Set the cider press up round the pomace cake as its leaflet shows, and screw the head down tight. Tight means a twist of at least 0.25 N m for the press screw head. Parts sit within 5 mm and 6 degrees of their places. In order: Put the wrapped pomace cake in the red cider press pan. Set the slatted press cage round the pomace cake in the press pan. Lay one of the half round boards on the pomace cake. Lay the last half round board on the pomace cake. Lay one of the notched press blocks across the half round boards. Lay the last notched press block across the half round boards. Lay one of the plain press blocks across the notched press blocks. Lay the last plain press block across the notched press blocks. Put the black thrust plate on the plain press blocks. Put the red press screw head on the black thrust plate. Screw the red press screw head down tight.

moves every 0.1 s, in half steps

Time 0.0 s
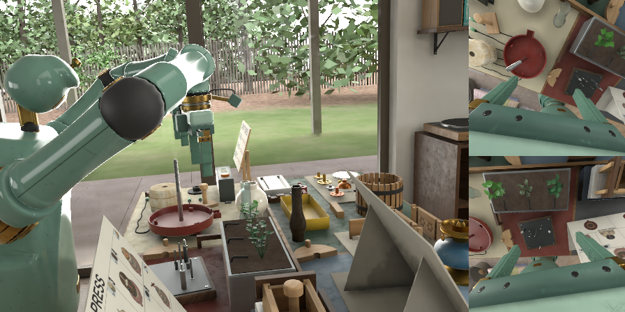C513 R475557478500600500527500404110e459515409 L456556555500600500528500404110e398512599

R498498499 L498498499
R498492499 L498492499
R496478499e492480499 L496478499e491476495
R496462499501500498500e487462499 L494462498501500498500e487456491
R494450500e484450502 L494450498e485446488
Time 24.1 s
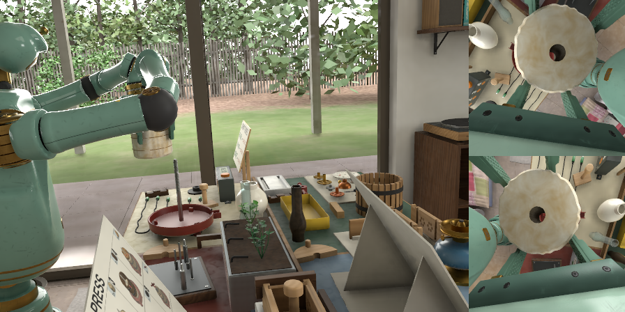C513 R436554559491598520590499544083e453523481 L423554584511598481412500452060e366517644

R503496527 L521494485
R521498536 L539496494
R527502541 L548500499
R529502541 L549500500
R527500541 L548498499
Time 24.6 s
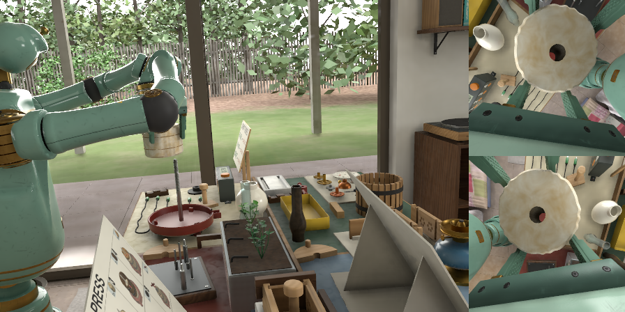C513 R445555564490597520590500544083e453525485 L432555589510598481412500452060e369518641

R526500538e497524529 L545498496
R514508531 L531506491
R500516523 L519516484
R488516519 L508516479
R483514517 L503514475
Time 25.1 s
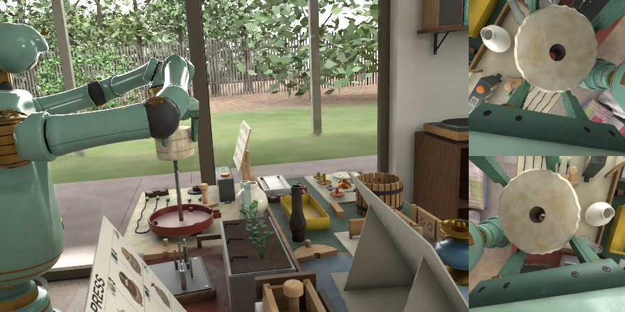C513 R452559568491597520590499544083e453529489 L439559593511598481412500452060e372522640

R482516514 L503516475
R483522515 L503522475
R483540515 L502538477
R482556514 L502554477
R482564514 L502562477
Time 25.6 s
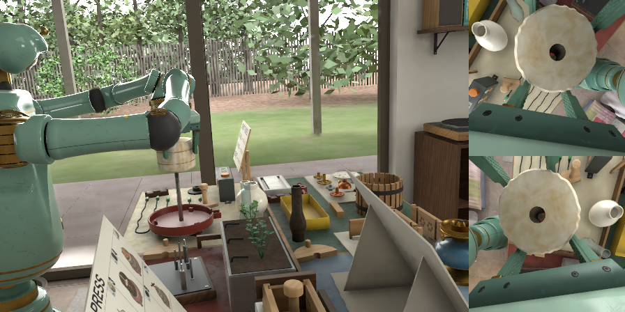C513 R452568568491597521590499544083e453537488 L439568593511598481412500453060e372529641

R482566512 L501562475
R482564512 L501562475
R482562512 L502562477
R484564513 L503566480
R486566514 L503566480
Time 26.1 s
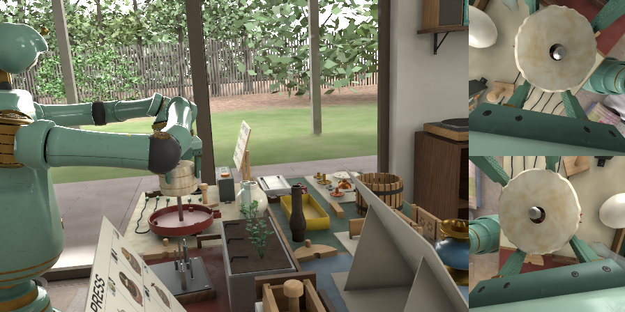C513 R452587567491597521590499544083e452550486 L439587593511597480412500453060e371541642

R484564513 L502566479
R482560512 L500564477
R482554512e482548502 L500556477
R483544515 L500546477
R483530515 L502532477
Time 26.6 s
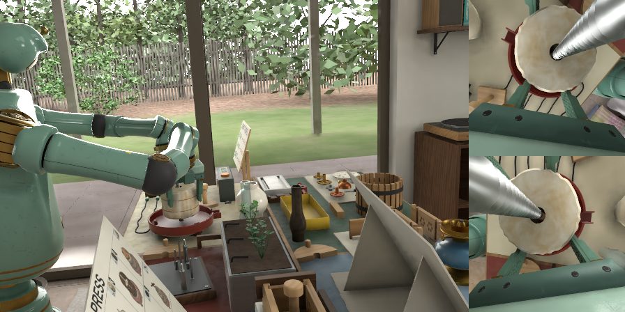C513 R452605567490597521590500544083e448561485 L439605593511597480412500453060e370551640

R485518518507498503500 L504520478
R485512518 L506514479
R483510517 L504512478
R483502517 L504506478
hold
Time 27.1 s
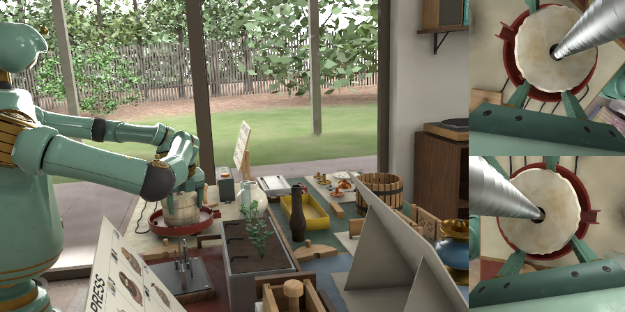C513 R452612567491597520590500543083e447564486 L439612593511597480412500453060e370555639

hold
hold
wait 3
R485496516507496503514 L503498480495504496528
R492496505507496503505 L498498493
R502496490 L490492509
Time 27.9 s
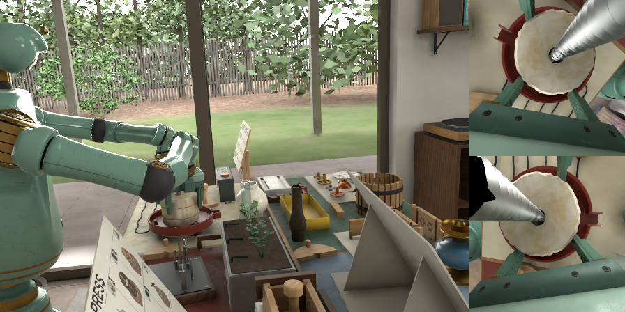C513 R451612568489597522590500544088e447565486 L438612592511597478411500454088e370555639

R516488470 L485464528
R518476464 L485432528
R513450471502500501500 L488416525498500499500
R510426480 L489408524
R508412484 L487402523
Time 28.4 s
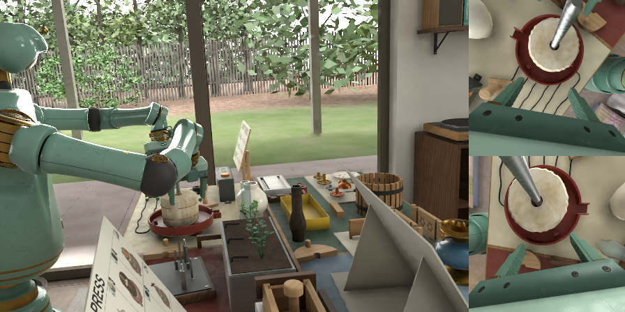C513 R455599560489596524590499545088e450559478 L435592600513597477411501454088e365546646

R507406481 L485398522501496503460
R507404475497502501500 L472402523504480506460
R509404467497508501460 L456412526505460508470
R502412451494526500460 L443428525508446514500
R494422438487544501473 L436442522509438516500
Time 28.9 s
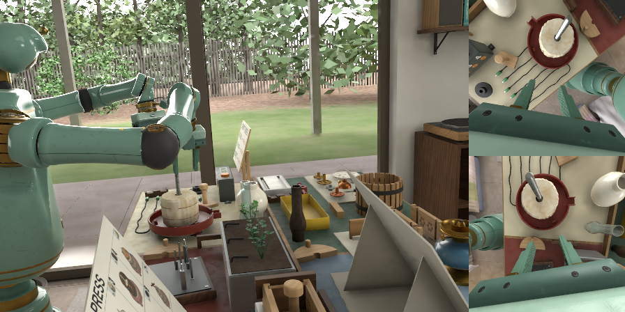C513 R456575551492597522595500532048e454542471 L424569606512598486431498428046e357528651

R488438431484554502500 L435454518509436516500
R485452428482560502500 L436460516509436516500
R483462427482562502500 L436464516509436516500
R483464427482562502500 L439466515509440514500
R482464429482562502500 L449470510508450512500
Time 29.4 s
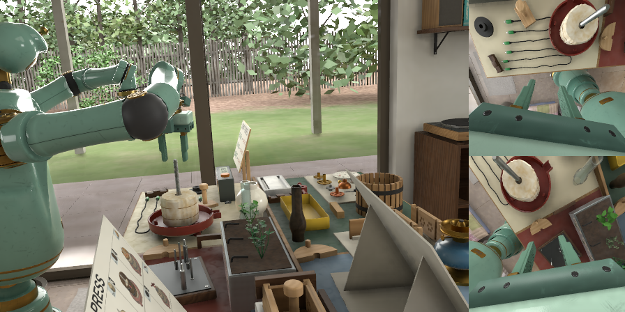C513 R452562532500600509597502475046e452524457 L408559611504600498482499402046e347512653

R483466433484558502500 L461478506505462510500
R489474446487548501500 L479488505502480507500
R491480462489536502500 L493496502
R495488481493520502500
L500498500502500501500
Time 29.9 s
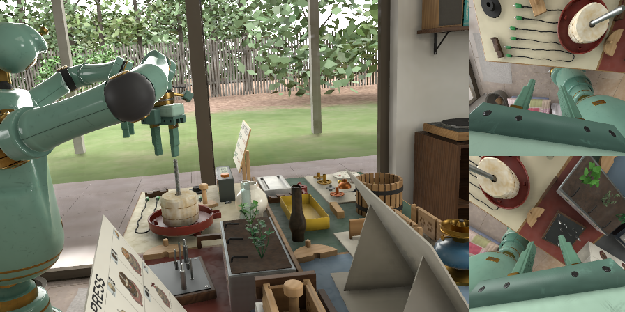C513 R449557522501600500583499445046e448514450 L404557611500600500495500400046e344508652

hold
hold
R498484499 L499484497
R497468501e499490504 L499470497
R497464501499498502500e498486506 L498466499
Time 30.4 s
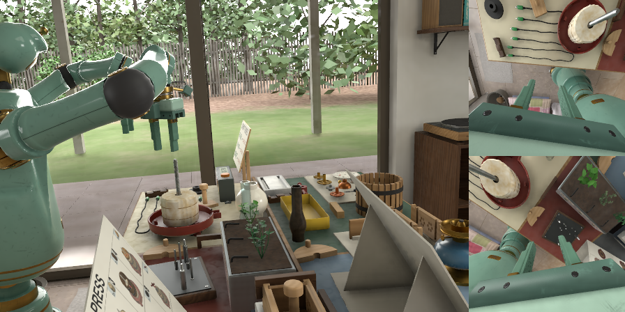C513 R449553522501600500584499445046e448512451 L404553611500600501495501400046e344505651

R497470501 L498470499
R499482502 L498482499
hold
R498500499 L500500500
hold
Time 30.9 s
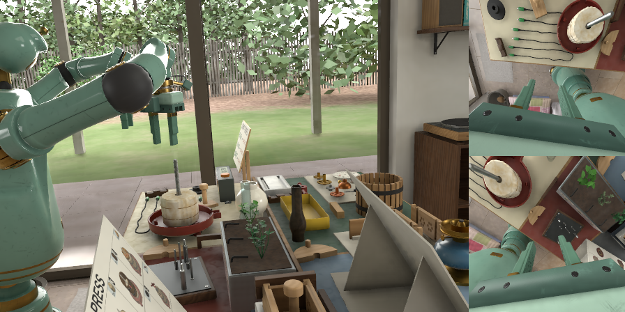C513 R449550522500600500584500446046e447510452 L404550611500600501495501400046e343503650

L498500499498500499500
hold
B500501499
B500505498
B500509496
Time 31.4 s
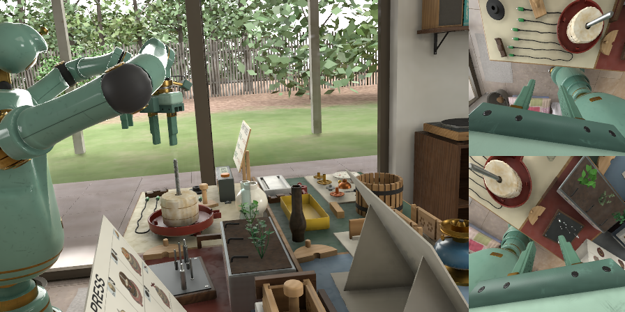C513 R448550522500600500584500445046e447510452 L404550612500600500494500400046e343503651

B500514493
B500519490
B501524488
B501529486
L499500502 B500532484
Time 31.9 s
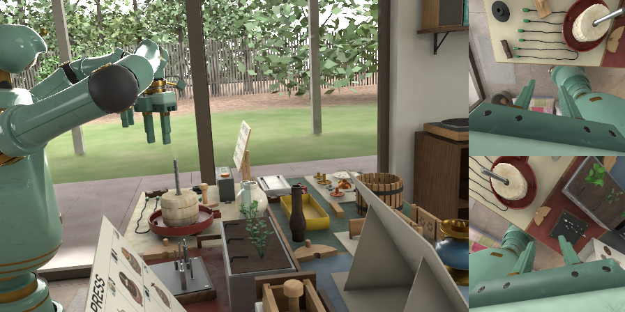C513 R443550529500600500581500442046e439510458 L403550620500600500490500400046e343503661

B501537482
R498498499 B501541480
B501544478
B501548476
B501551475
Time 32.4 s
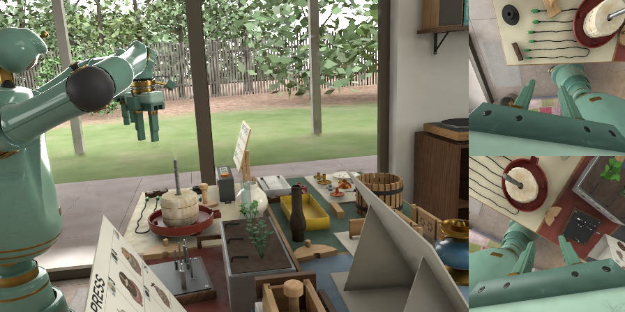C513 R433550542500600500576500435046e424510471 L401550636500600500482500402046e345503681

B502554474
B502556472
B502558471
B502559471
B502561470
